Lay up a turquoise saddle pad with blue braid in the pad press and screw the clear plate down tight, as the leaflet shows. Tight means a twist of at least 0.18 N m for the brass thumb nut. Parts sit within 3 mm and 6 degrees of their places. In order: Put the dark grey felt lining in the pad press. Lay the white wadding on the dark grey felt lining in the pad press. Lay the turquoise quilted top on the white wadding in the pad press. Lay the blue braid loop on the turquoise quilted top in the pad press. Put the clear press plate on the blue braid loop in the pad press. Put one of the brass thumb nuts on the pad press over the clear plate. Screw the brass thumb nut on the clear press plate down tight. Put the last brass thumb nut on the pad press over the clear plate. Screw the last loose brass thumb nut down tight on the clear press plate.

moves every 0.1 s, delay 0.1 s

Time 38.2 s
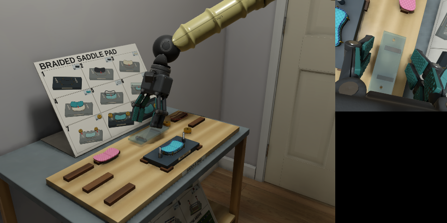C522 R483596465472589464421500561070e603487497

hold
R500508500
R500517500
R500519500
R500514500
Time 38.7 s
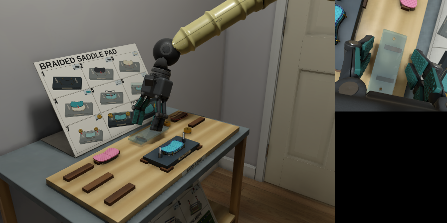C522 R482598465472589464421500561070e601488497

R500507499
R500502499
hold
hold
R500500499500500500476
hold
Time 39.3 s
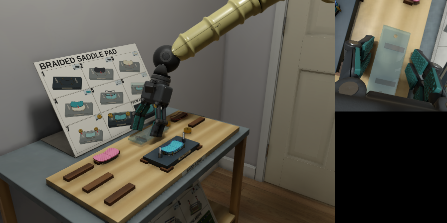C522 R482604465472589464421500561070e600489497

hold
hold
R500498499
R500488500
R501476499
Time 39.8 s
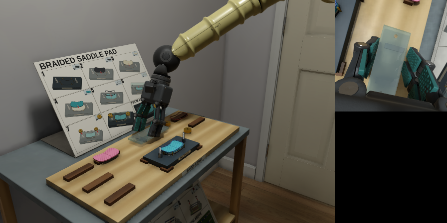C522 R482603465472589464421500561053e600489497

R504467494
R507465488
R515476476
R522489465
R525497460
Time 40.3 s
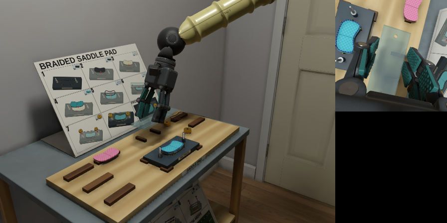C522 R487589458472589464421500561053e608485497

R525499461
R522501464e510497499
R519502469
R513505478
R509508486
